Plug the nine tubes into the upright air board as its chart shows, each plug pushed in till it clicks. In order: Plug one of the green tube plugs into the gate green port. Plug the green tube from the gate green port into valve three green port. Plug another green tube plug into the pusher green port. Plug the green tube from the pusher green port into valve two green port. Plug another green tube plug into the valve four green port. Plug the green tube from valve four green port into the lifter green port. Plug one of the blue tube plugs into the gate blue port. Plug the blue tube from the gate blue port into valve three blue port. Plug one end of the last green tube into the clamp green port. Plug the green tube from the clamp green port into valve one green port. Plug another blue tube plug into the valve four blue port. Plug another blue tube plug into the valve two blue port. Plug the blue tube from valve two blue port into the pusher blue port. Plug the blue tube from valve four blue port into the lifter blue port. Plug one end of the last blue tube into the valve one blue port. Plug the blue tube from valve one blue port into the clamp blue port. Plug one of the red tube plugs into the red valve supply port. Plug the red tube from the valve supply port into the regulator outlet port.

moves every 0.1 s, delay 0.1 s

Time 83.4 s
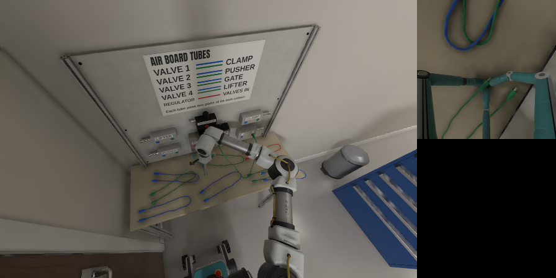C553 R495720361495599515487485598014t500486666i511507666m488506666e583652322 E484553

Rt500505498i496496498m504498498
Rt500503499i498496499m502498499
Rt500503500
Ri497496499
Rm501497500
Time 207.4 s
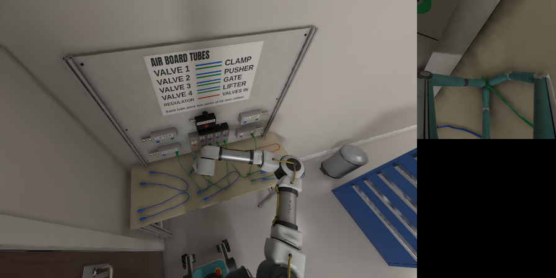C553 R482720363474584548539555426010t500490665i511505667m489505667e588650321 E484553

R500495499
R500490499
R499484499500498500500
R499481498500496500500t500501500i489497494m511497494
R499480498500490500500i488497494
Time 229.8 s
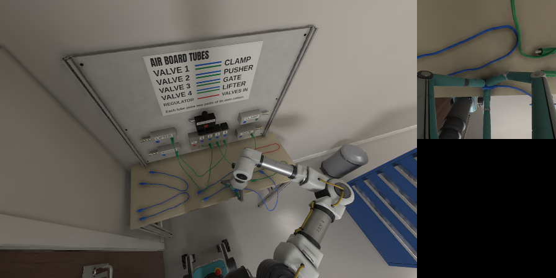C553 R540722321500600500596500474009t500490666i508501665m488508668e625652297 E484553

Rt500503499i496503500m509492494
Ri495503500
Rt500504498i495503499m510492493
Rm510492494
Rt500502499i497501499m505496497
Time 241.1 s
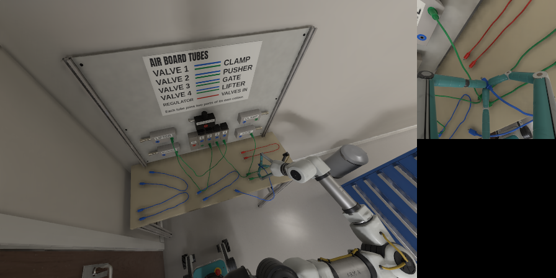C553 R575705355469580551543560432008t500493663i511505667m490504667e650660247 E484553

R464460528511514505500
R464464530511514505500
R466473533510512504500
R470483535508510503500
R476495536506507502500
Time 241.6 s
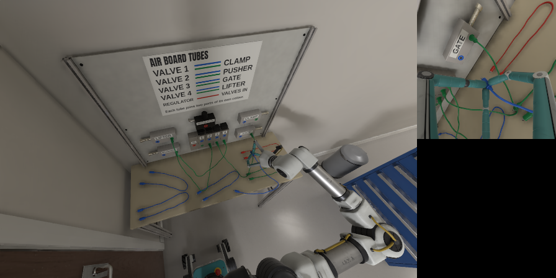C553 R562689368475570567525572435007t500493663i511505667m490504667e646655263 E484553

R482502535
R486506534
R488507532
R492505523
hold
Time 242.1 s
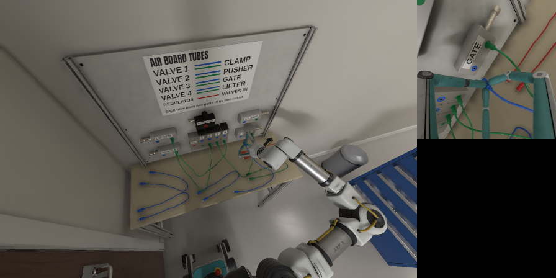C553 R554689383478566572520575437008t500493663i511505667m490504667e640653277 E484553

hold
hold
hold
hold
R498499503
R497498507
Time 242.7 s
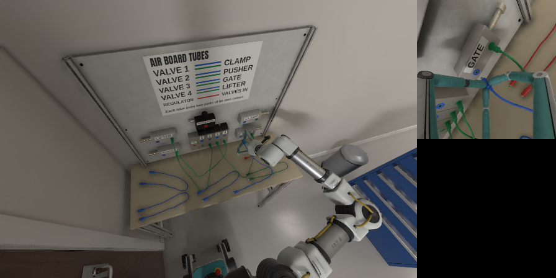C553 R553690387478566572520575437008t500493663i511505667m490504667e638652279 E484553

R496498510500499500500
R495498511e495496508
R496498509
R497498507500499500500
R497498505
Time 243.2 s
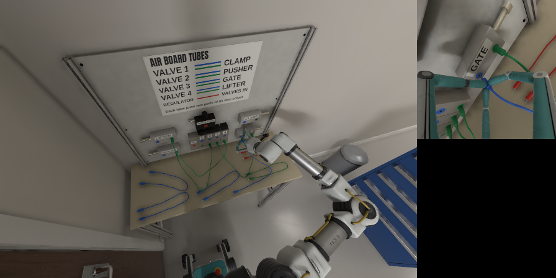C553 R552690391477566572520575438008t500493663i511505667m490504667e637652282 E484553

R497498504501500500500
R498498503506500502500
R498498503510500503500
R499498502510500503500
R498498501
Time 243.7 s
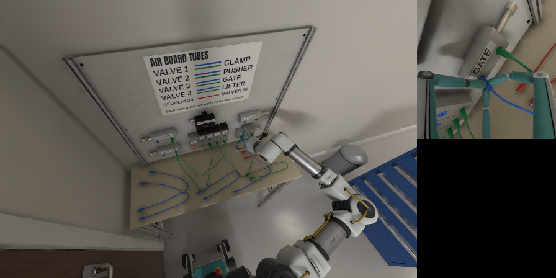C553 R551690393476562575519578441007t500493663i511505667m490505667e637652282 E484553

Rt500502500i489495494
hold
hold
R499498501505500502500
R499498501511500503500
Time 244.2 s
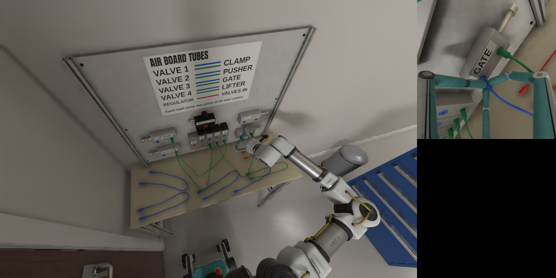C553 R551690394475557578518582446007t500494663i511505667m490505667e638653280 E484553

R499498502515500505500t500501500
R498498502516500505500i489495494
R498498502517500505500t500503499m510495495
R497498502516500505500
R497497501512500504500
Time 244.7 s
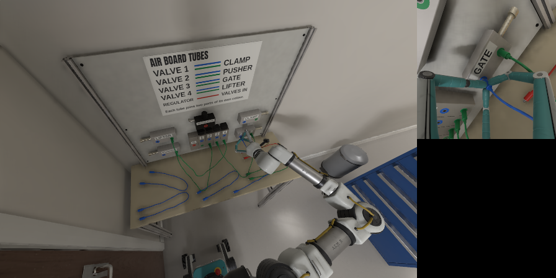C553 R551689395472541587513591461007t500494663i511505667m489505666e640655275 E484553

hold
hold
hold
hold
hold
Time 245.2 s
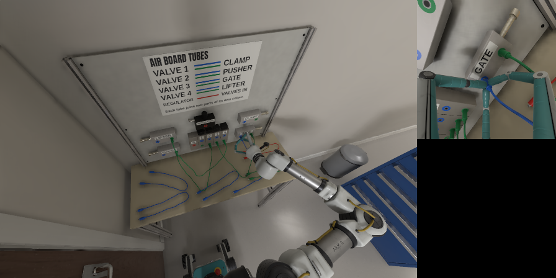C553 R551688395471531590510595470007t500494663i511505667m489505667e641656274 E484553

R498497501t500501500i490495496m509496496
R499497500t500496502i495499498m504499498
R499498499t500491503i502502500m498502500
R500498497500501500500t500489504i504504501m496504501
R500500494i504504501m495504501
R501501491500502500500i503503501
R502502490m499501500
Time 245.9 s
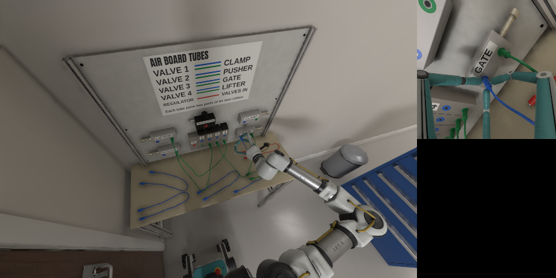C553 R551688394471531591509595470021t500483668i515509668m485509667e641656273 E484553

R502502490
R502501492500501500500i500499500
hold
Ri499500500
hold
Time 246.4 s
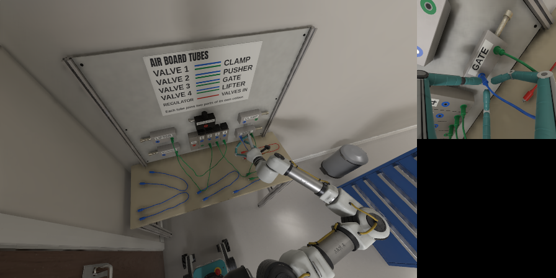C553 R552689391473531591509595470022t500483668i515508668m485509667e642656271 E484553

hold
R499498499t500505500i496497500m504497500
hold
Rt500505500i496497500m504497500
Rt500505500i495498500m504498500
R499498499t500505500i495498500m504498500
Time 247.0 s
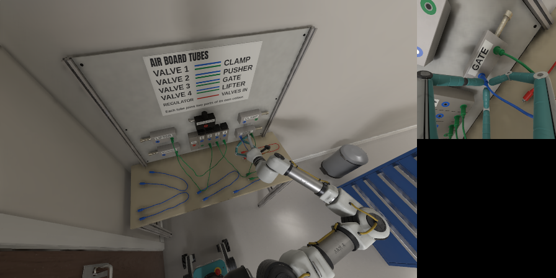C553 R552689391473531591509595470012t500488668i510506668m489506667e642656271 E484553

R499498500t500505500i496498500m504498500
R498497502t500499500i500499500m504498500
R498496504t500503498i497497497m503498498
R497496506t500508495i490493493m509495494
R497496507t500513492i484490489m514491490
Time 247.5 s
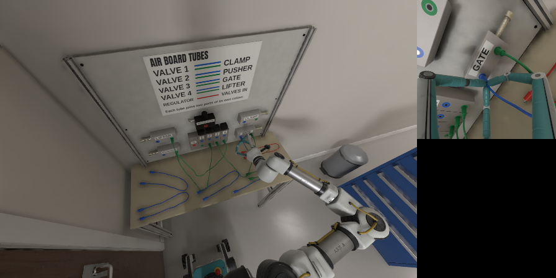C553 R552689392473531591509595470004t500492667i508505667m493505667e642656272 E484553

R496497507t500514492i482490489m516490490
R495498508
R495499509
R495499510
hold
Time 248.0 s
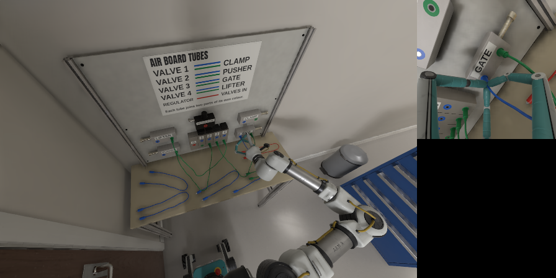C553 R551688394473531591509595470004t500494665i508506666m493505666e641656274 E484553

R497500507
hold
hold
R498500505t500510494i485490491m514491492
R498499503t500501497i494495496m506496496
R499499501t500491501i504501500m496501500
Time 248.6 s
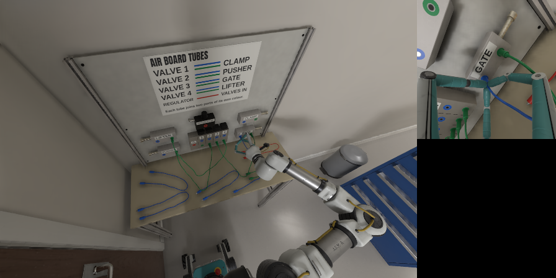C553 R551688395473531591509595470004t500494665i508506666m492505666e641656275 E484553

R500499498t500488503i508504502m492504502
R500498495t500487504i509505503m491505503
R501498491t500495502m493504503
R503498485t500499500i502501501m498501501
R505497480
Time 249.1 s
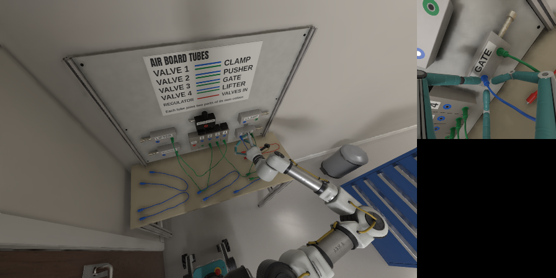C553 R552688393473531591509595470025t500481668i516509667m483510668e642656272 E484553

R506494473497500499500
R508489468493500497500
R510481462487500496500
R511477458482499494500
R510477456480497494500e507501481
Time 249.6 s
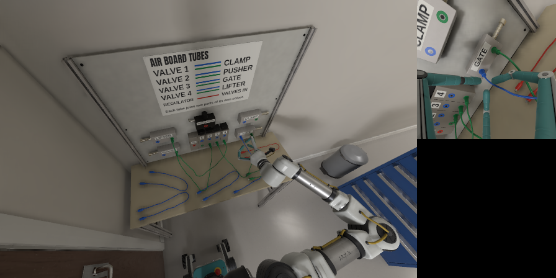C553 R556685381475540588511592462025t500482668i516509668m484509668e645656264 E484553

R507481458481493494500e506503484
R503490463485488495500e506505482
R499497469489483496500e506506480
R497504474492479497500
R496508477494477497500
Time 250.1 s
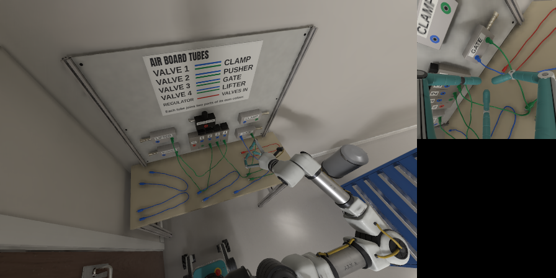C553 R558681364468560573525580445025t500482668i516509668m484509668e648656257 E484553

R495510479495476497500
R495510479496476497500
R494510479496476497500
R495510480496476497500
R495510479496476497500
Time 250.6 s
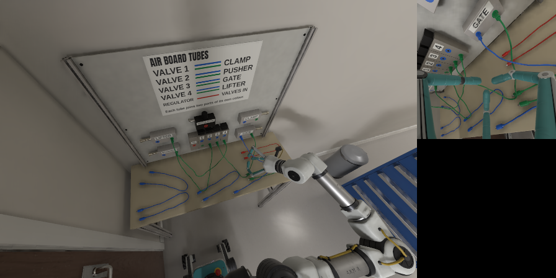C553 R555686354450567554546574452025t500482668i516509668m484509668e649658251 E484553

R495510479497476497500
R495510479497476496500
R494510479498475496500
R494510479498475496500
R494511478498476496500
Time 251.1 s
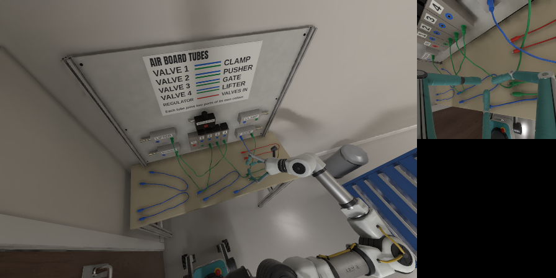C553 R553691345438572532564569468025t500482668i516509668m484509668e649658251 E484553

R495510478498476495500
R495511478498476495500
R495510479499476494500
R494510479499476495500
R494510479500476495500
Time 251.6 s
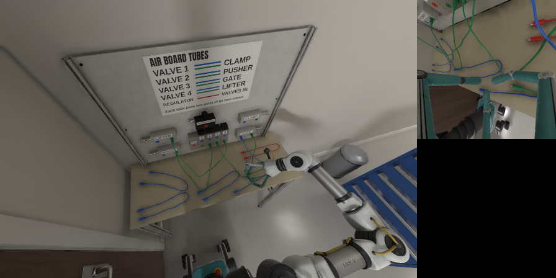C553 R551697335437577509576564490025t500482668i516509668m484509668e648657256 E484553

R495511479500476495500
R495511479500476494500
R495511479500476494500
R494510479501476494500
R495510480501478495500
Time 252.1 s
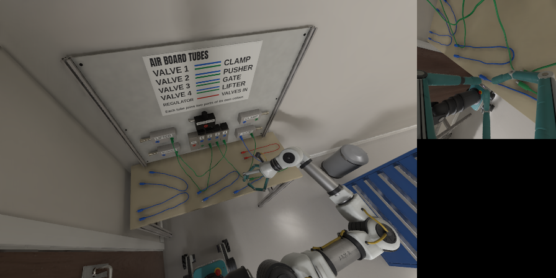C553 R549702325443581488580558517025t500482668i516509668m484509668e645656264 E484553

R496507485501484497500
R498503491
hold
hold
hold
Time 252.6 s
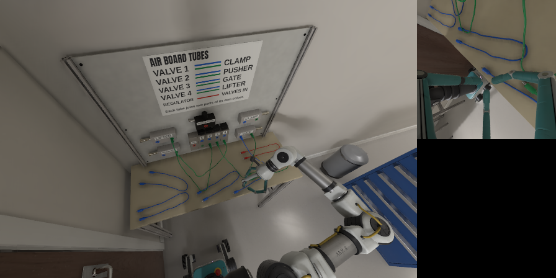C553 R549705320449583479577555532025t500482668i516509668m484509668e644656268 E484553

hold
R490511496500499499500
R482523494
R476532492500498499500
R477532493
R481526494
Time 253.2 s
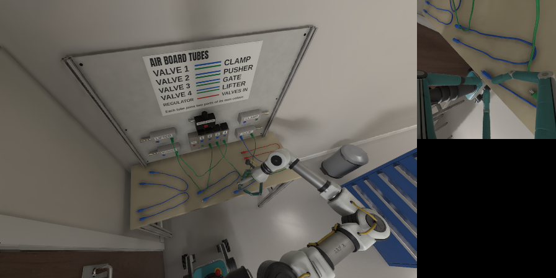C553 R544712319450584478577554533025t500482668i516509668m484509668e643657270 E484553

R485519495
R489514496
R492511496
hold
hold
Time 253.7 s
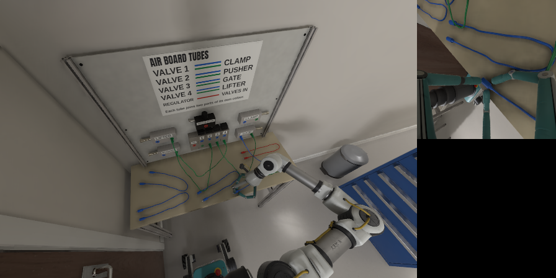C553 R539720317450584478577554533024t500482668i516509667m484509667e641658273 E484553

hold
R499501498500500499500t500503500i498499501m502499501
Rt500505500i496498501m504498501
Rt500505500
Rt500505500i496499501m504499501
R499500499t500501500i495499500m504498500
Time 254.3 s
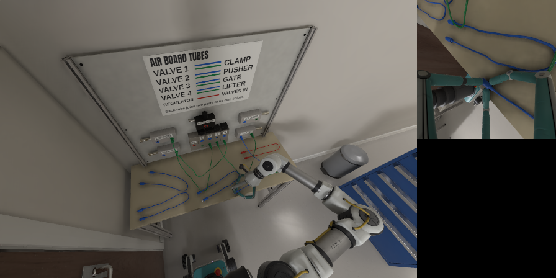C553 R539720317451584479578554533015t500486667i512506667m488506667e641658274 E484553

Ri499501500m501500500
Rt500503498i496498498m504498498
Rt500505497i496498497m505498497
hold
Rt500503499i495498497
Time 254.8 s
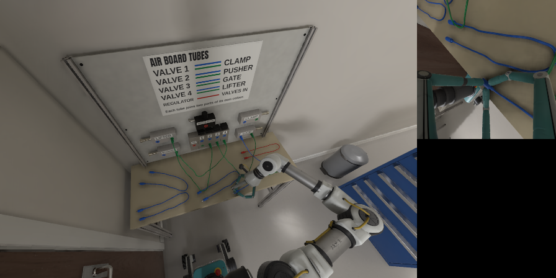C553 R538720317451584479578554533012t500488666i511505667m489506668e641658274 E484553

Ri494498497m506498497
Rm507497496
Rt500502500i493497496m508497496
hold
Rt500503500i491497495m509497495
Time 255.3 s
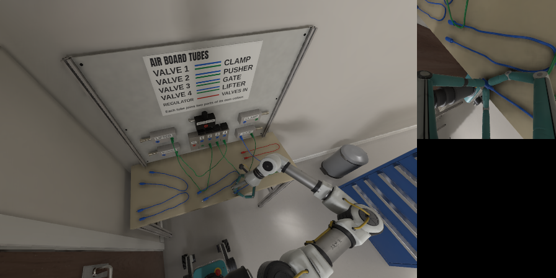C553 R538720317451584479577554533011t500489665i511505667m489505667e641658274 E484553

Ri490497494m510496494
Rt500504499i489497494m511496494
hold
hold
R500495499
R500489499t500502501m511496493
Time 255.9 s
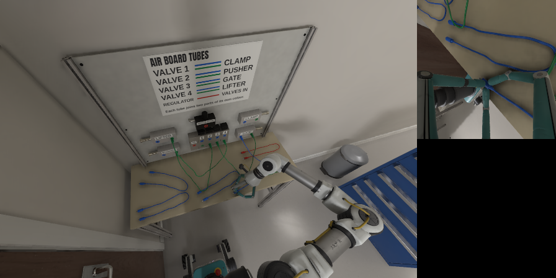C553 R538720317451584479577554533010t500491664i511505667m489505667e641658274 E484553

R499481499
R499475499500501501500i488497494m512496493
R499472499500504501500i488497493m512497493
R499471500500509501500i488498493
R498473502499514502500
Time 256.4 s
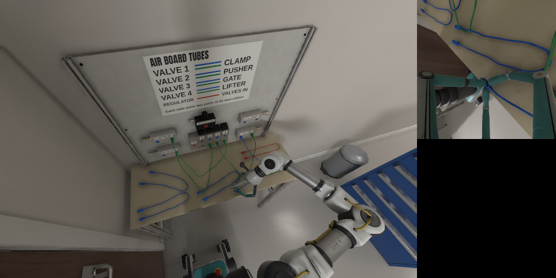C553 R538713317450584479578554532009t500492666i511504667m489505667e641657273 E484553

R497475503499518503500m512498493
R496477504499521504500
R496478504499523504500
R495477504500523504500t500500501
R495478503500523504500i488499493
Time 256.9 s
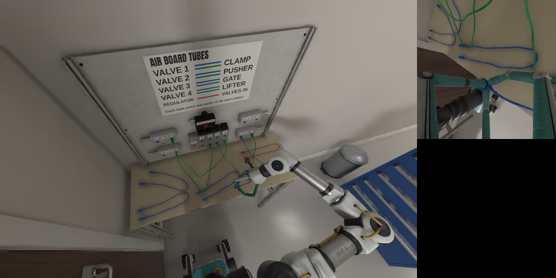C553 R537703320443582492581558512009t500492665i511504667m489505667e644656267 E484553

R495478504501523504500
R495478504501524504500
R494477505501523504500
R493477507501523504500t500499500i487499493
R491475511501523504500
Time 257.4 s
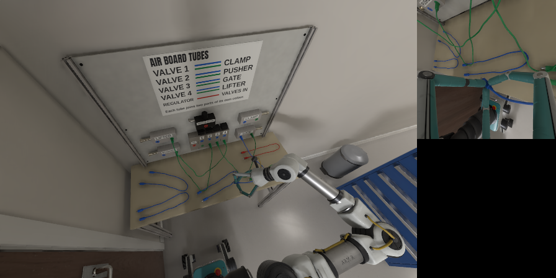C553 R535694323439578512577562485009t500491666i511505667m489505667e647655260 E484553

R490474515501523504500
R488472519502524504500t500500501
R486472521502524503500m513498493
R485472522502524503500t500500501
R485472523503523503500
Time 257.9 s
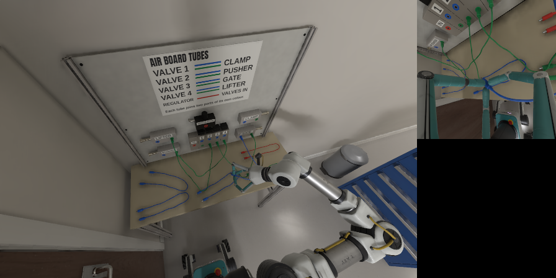C553 R531684331443575533565566462010t500491667i511505667m489505667e645654264 E484553

R485473524503523503500
R485475525503524503500e484488534
R485482527503524503500e482486534
R485489530504524502500
R485497533504524502500
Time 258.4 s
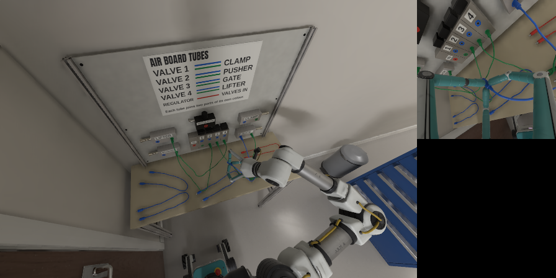C553 R526674344454571553546570446010t500490667i511505667m489505667e639650278 E484553

R485501536504524502500
R485504537504522502500
R485505537504520501500
R486507536503516500500
R487507537502511500500e476495524
